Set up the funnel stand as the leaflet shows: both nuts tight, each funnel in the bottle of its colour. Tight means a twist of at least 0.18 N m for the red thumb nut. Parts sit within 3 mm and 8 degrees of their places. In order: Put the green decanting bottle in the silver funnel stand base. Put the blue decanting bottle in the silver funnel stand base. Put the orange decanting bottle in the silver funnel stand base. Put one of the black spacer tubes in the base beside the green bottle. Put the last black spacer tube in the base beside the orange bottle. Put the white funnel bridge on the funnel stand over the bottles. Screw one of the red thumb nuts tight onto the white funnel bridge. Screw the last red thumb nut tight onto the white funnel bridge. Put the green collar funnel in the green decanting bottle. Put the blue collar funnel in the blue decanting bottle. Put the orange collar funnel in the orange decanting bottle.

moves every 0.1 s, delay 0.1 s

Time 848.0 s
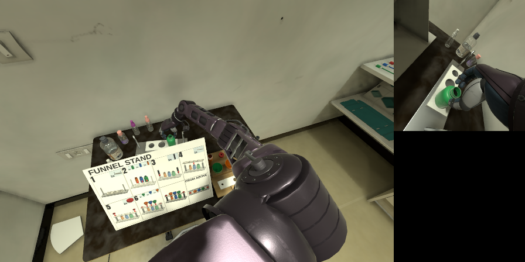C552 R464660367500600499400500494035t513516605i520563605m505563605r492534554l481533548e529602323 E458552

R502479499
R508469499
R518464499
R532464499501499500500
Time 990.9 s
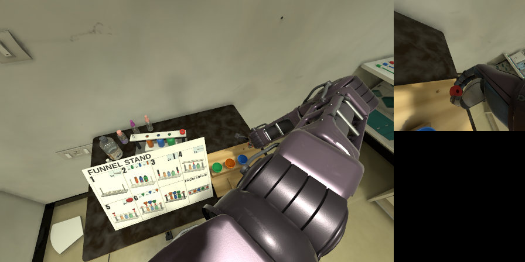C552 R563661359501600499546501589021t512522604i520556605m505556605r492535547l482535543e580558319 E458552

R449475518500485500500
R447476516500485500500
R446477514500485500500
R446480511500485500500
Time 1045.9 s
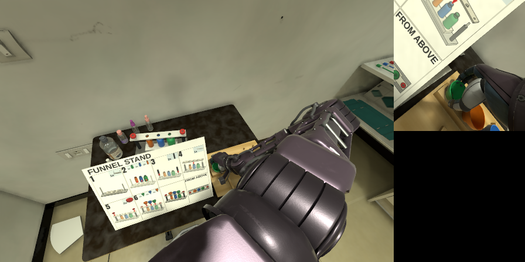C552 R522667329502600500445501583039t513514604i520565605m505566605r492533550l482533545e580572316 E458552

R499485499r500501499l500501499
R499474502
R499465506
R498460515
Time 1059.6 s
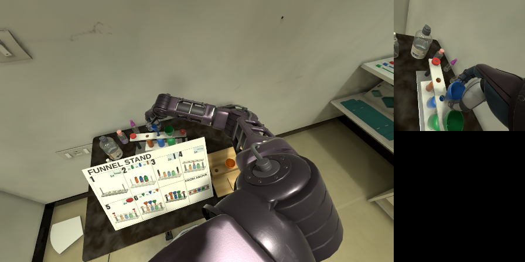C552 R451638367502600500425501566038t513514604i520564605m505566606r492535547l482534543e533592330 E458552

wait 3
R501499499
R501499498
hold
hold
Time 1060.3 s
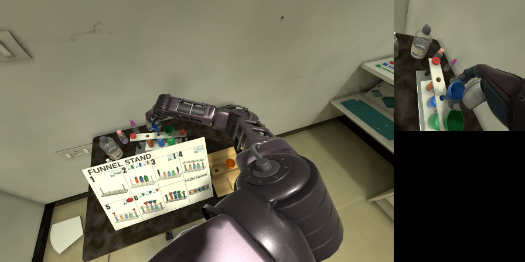C552 R451638366502600501425501566038t513514604i520564605m505566606r492535547l482534543e533592329 E458552

hold
R500502498501500500500
R499505498502500501500
R499508498502500501500
R499511499
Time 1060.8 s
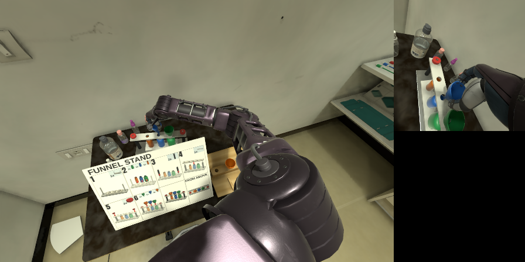C552 R451639366502600502425500566038t513514604i520564605m505566606r492535547l482534543e533593329 E458552

R499513499
R499513499
R500512498
R500510499
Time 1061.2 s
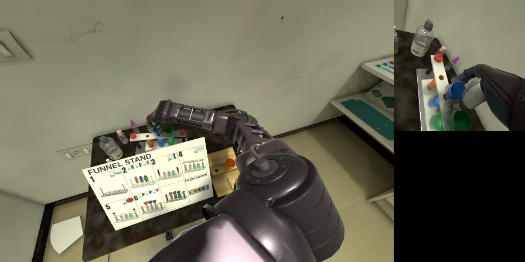C552 R451644366501600503425499566038t513514604i520564605m505566606r492535547l482534543e533595328 E458552

R500507499
R500505499
R500503499
R500502499
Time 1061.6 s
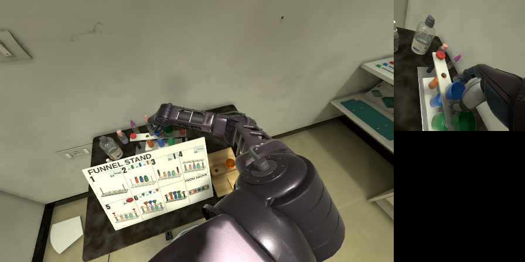C552 R451648366501600503425499566038t513514604i520564605m505566606r492535547l482534543e532596327 E458552

R500501499
hold
hold
Rt500507499i500497499m500496499
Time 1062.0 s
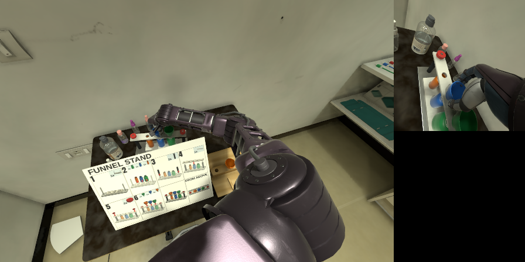C552 R451648366501600503425499566038t513514604i520564605m505566606r492535547l482534543e532596327 E458552

Rt500500501i500499500m500499500
Rt500498500i500502500m500502500
R500500499t500496500i500504500m500504500
Rt500493500i500509500m500508500r500500501l500500501
Rt500494500i500507500m500505500
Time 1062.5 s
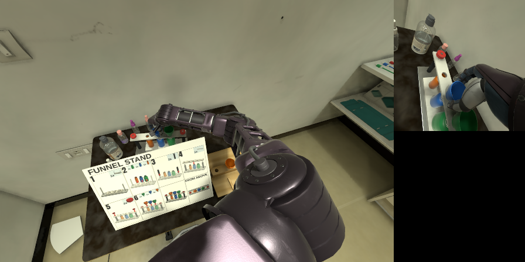C552 R451648366501600503425499566045t513510604i520567605m505569606r492535548l482534543e532596327 E458552

Rt500497500r500499505l500499504
Rr500499504l500499503
hold
R500498499r500500502l501499502
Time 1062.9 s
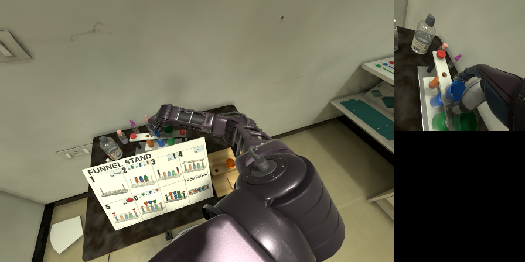C552 R451648366501600503425499566054t513506605i520573605m505573606r492534552l482533547e532596327 E458552

R500493499t500499500l501499502
R499486499r500500502l501499502
R504479498r500500502
R515475496l500500501
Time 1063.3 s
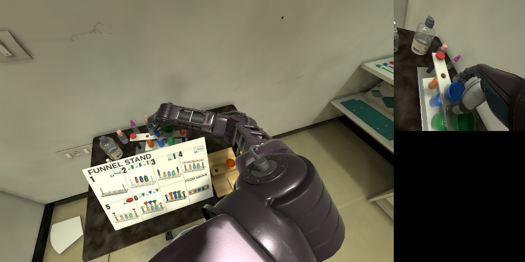C552 R451645366501600503425499566055t513505605i520573605m505573606r492534554l482532549e533595328 E458552

R530476494e534482505
R544481492
R552487491
R555491490
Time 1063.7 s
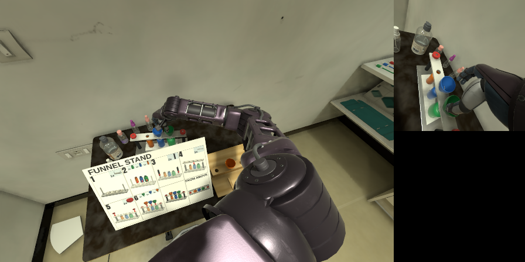C552 R464637364501600503425499566055t513505605i520573605m505573606r492534555l482532550e550587328 E458552

R556494489
R556497490
R557499490499500499500
R555500490
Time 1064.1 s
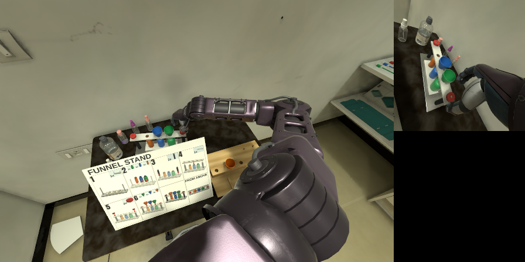C552 R486634361501600503425499566055t513505605i520573605m505573606r492534555l482532550e569573324 E458552

R555501489
R556503488
R555505486
R553506483
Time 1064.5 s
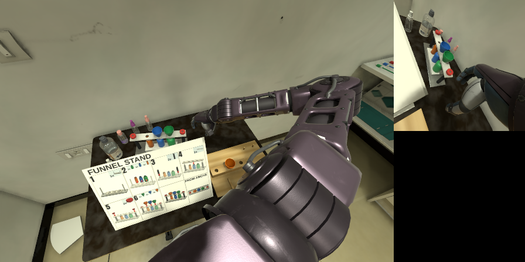C552 R509635357501600503425499566055t513505605i520573605m505573606r492534555l482532550e579551320 E458552

R549509477
R546513470498500500500
R539520464
R532528460
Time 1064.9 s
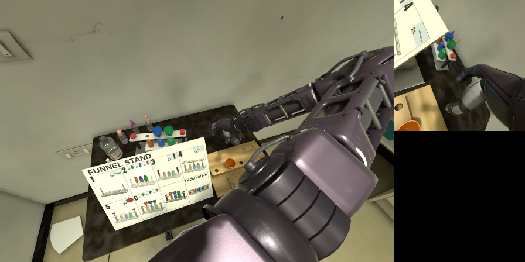C552 R528639347501600502425500566055t513505605i520573605m505573606r492534555l482532550e584542314 E458552

R522535464
R515539473499500499500
R508537484
R504531493
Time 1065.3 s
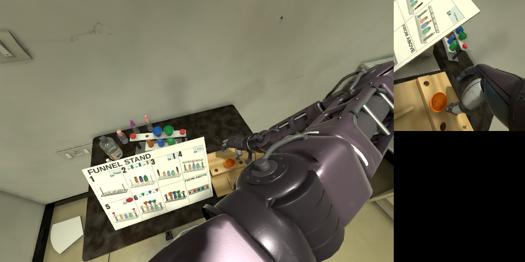C552 R536651336501600501425500566055t513505605i520573605m505573606r492534555l482532550e585548314 E458552

R501522497
hold
hold
hold
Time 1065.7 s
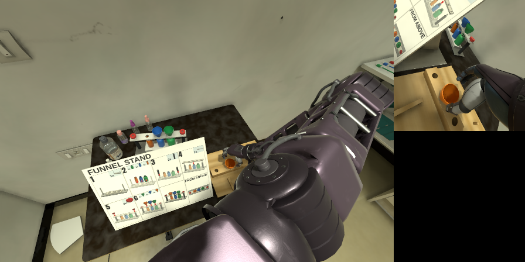C552 R538660334502600501425501566055t513505605i520573605m505573606r492534555l482532550e582555317 E458552

hold
R499500500
hold
R498504499
R498512498
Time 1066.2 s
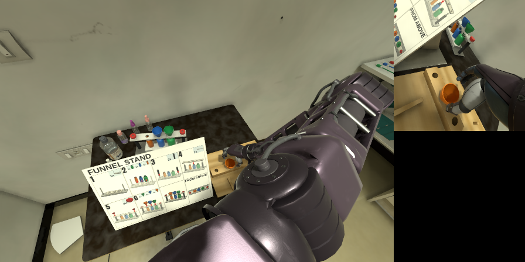C552 R538661334502600501425501566055t513505605i520573605m505573606r492534555l482532550e582555317 E458552

R498516498t500512500i500488500m500488500
R498515499
R498511499t500511500i500489500m500489499
Rt500501500i499499500m500499499
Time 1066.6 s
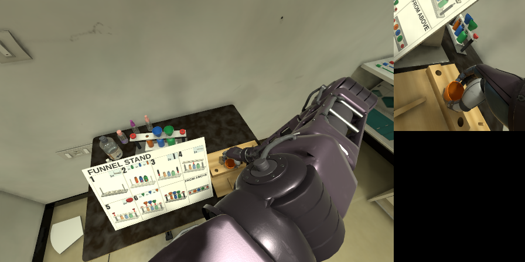C552 R537666334502600501425501566040t512511605i521564606m505564606r492534555l482532550e580560319 E458552

Rt501507499i499498499m500498499r500500499l500501500
Rt502513498i499495499m500495499r500500497l500501498
Rt502514498i499494499m500493499l501500498
Rt502514498i499492499m500492498l501500498
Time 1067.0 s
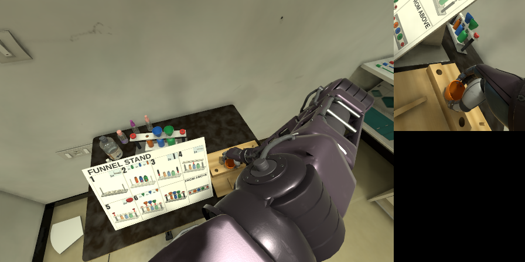C552 R537667334502600501425501566040t512513604i520565605m505565605r492534553l482533548e579560319 E458552

Rr500500498l501500498
Rr500500498
Rm500493499r500500498l500500498
hold
Rr500500498l500500498
R499499499
R499491499
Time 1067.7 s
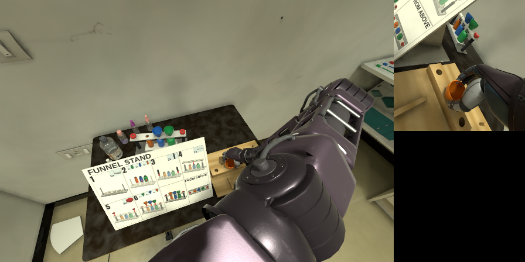C552 R537667334502600501425501566039t512513604i520565605m505564605r492534549l482533544e579560319 E458552

R499481499r500501499l500501499
R496470502
R490463507
R478462514501500501500
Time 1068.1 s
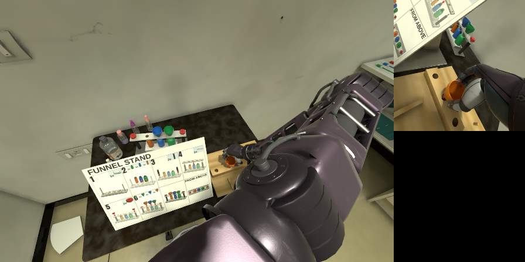C552 R536657335502600501425501566039t513512605i520565605m505564605r492534548l482534543e583552316 E458552

R468463520502499502500t500514498r499501499l500501499
R460465526502499504500
R456467528503499505500
R454471527504500505500
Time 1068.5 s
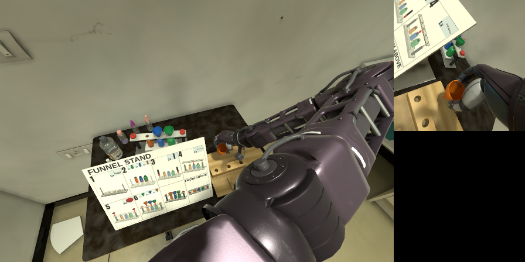C552 R524644343498600503424497565039t512512605i520564605m505564605r491535547l482535543e584549315 E458552

R454473526504500504500
R453476524503500504500
R451478523503500504500
R447480521
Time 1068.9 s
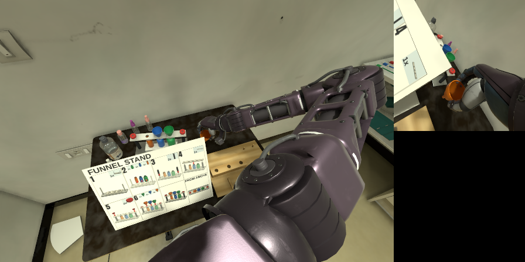C552 R503633354492599508425489565039t512512605i520564605m505564605r491535547l482535543e579554320 E458552

R445481519
R443483516e466524523
R442485513500500499500
R440488509499500498500
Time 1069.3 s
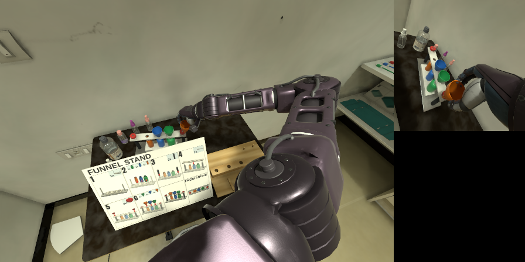C552 R484627361491599509425488565039t512512605i520564605m505564605r491535547l482535543e570562326 E458552

R438490505498500497500
R438492504497500496500
R440496504497500495500
R441504504497500496500
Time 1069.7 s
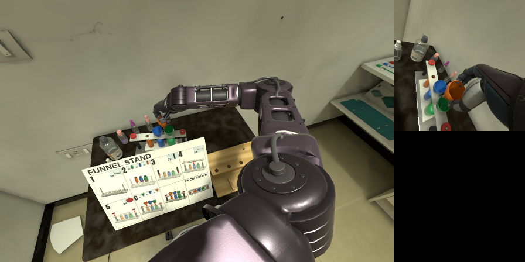C552 R457623363497600504424495565039t512512605i520564605m505564605r491535547l482535543e544571337 E458552

R444512503498501496500
R456522503498501497500
R468530504
R485532504
